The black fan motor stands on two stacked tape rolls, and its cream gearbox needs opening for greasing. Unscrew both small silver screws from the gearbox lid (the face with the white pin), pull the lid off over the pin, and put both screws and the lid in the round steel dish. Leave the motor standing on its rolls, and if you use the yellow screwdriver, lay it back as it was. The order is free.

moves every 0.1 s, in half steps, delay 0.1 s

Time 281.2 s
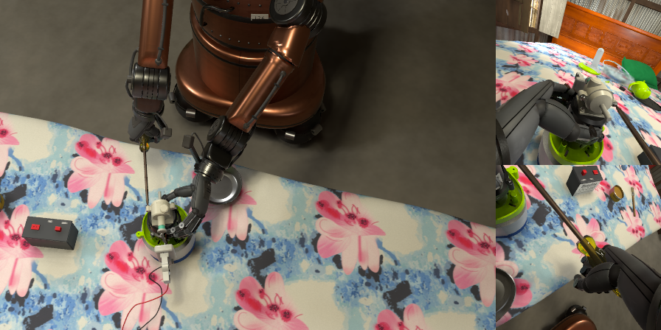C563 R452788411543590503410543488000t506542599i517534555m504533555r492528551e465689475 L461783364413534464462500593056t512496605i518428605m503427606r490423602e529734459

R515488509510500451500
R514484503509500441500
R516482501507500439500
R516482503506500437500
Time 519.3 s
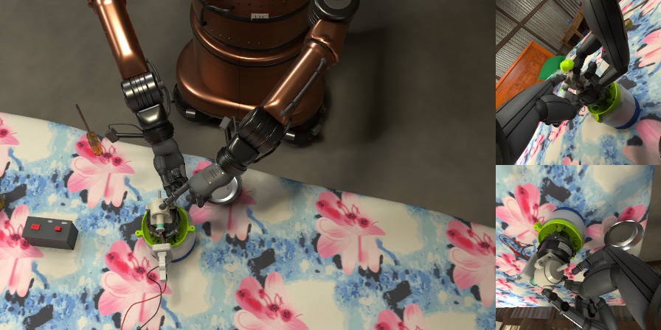C563 R465775373521515403526595520005t513527604i513552605m505537562r492534556e431717481 L477777371481597484581525554005t519440589i522379581m504466554r492468549e546725454

R500502496 Li501508507
R499502492 Li501507506
R499502492
R499500492 Li501508508
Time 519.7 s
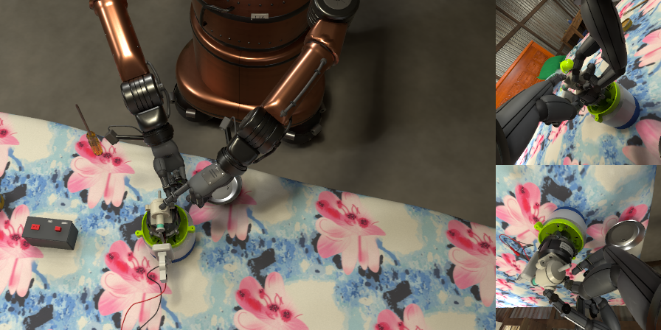C563 R465775372521515403526595520005t513527604i513552605m505537562r492534556e432718481 L477778371481597484581525554005t519440589i523379580m504466554r492468549e546725454

R499500494 Li501508509
R502500496 Li501506507
R502500496 Li501505507
Li500506507
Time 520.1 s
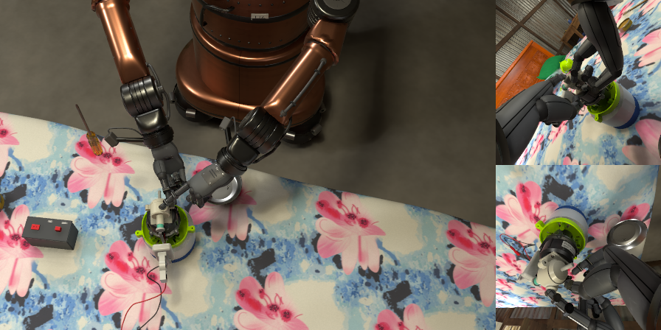C563 R465775371521515403526595520005t513527604i513552605m505537562r492534556e434719481 L477778371481597484581525554005t519440589i523378580m504466554r492468549e546725454

Li500508509
L500506502i500510510
Li500509509
Li500507507
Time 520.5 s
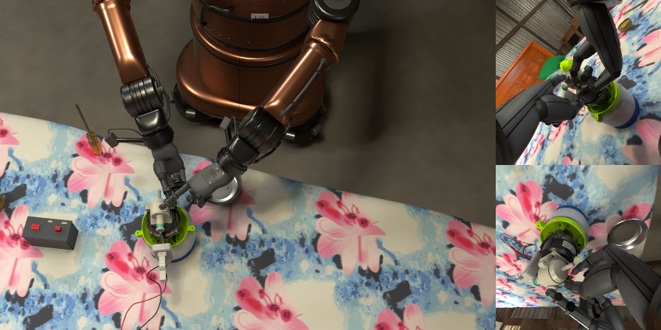C563 R465775371521515403526595520005t513527604i513552605m505537562r492534556e434719480 L477778371481597484581525554005t519440589i523379581m504466554r492468549e546725454

R500500498t500504500i500496500 Li500507507
Li500508507
R500500498i501495500 Li500508508
Rt500503500i501495500 Li500509509
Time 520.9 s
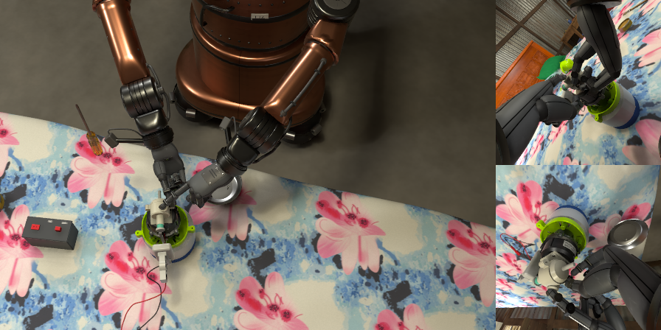C563 R465775370521515403526595520001t513529604i513549605m505537562r492534556e435719480 L477778371481597484581525554005t519440589i522379580m504466554r492468549e546725454

Rt500499500i500495500
Rt500501500i500498499 Li500510510
Rt501506498i501494497m500500498r500500498 Li500509510
Rt501507498m500500497 Li501508509
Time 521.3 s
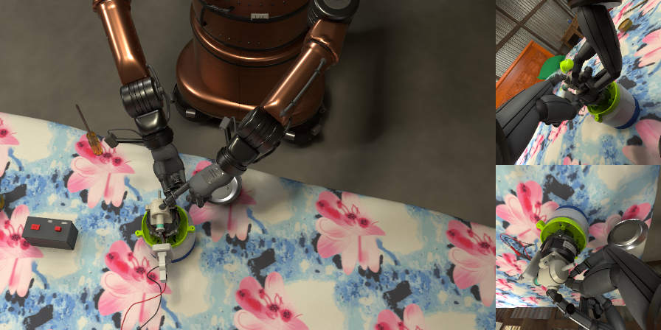C563 R465775370521515403526595520000t512529604i513547606m505537562r492534555e435720480 L477778371481597484581525554005t519440589i522379581m504466554r492468549e546725454

Rt501507498i501493498r500500497 Li501509509
Rm500500497
Ri502492497r500500498 Li501508508
R498500498m500500497r500500498
Ri501492497r500500498 Li501508507
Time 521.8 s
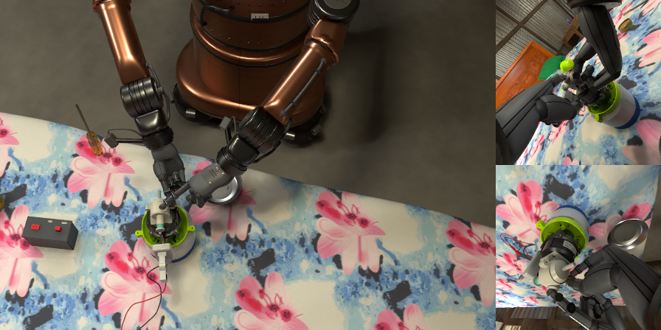C563 R465775370521515403526595520000t512532604i514546605m505537558r492534552e435720480 L477777371481597484581525554005t519440589i523379581m504466554r492468549e546725454

Rt501504499i500494498m500500497r500500498 Li500507506
Rt502502499i500497499r500501498
Rt502502500m500501500r500501499 Li500507507
Rm500500501r500501500 Li500508509
R502500500500500504500 Li500506507
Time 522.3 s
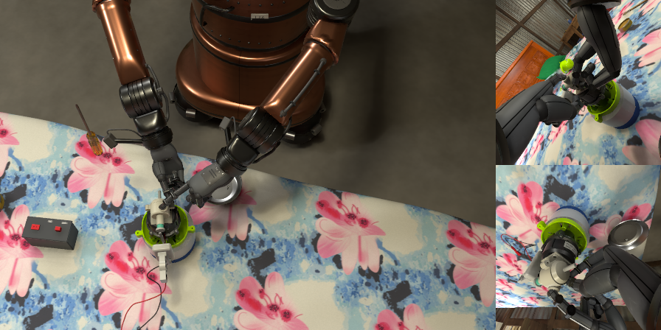C563 R464775370521515403526595520000t511532604i514546605m505537555r492535549e435720480 L477778371481597484581525554005t519440589i522379580m504466554r492468549e546725454

R502498500499500510500 Li501505506
R504498500499500516500t503505499i500495499 Li501505507
R504500500499500516500t502505498i500493498
R502500500499500516500t502506498i501492497m500500499r500501499 Li501507508
